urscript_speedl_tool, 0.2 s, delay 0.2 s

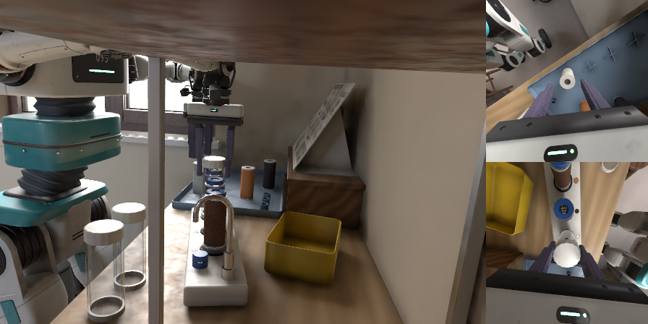R -60 219 871, 0 100 0, -99 0 12, 58. L -130 237 1189, 0 100 -1, 52 1 85, 70. Base. Camera 381, 1 21 98, 100 -5 0

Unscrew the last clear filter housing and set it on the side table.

speedl(in_tool([0.003, 0.002, -0.001, 0.00, -0.01, -1.93]), a=5) # right
rq_move(159) # right
speedl(in_tool([0.000, 0.000, 0.000, 0.00, 0.00, 0.00]), a=5) # left
rq_move(116) # left
set_base([0.000, 0.000, 0.00])
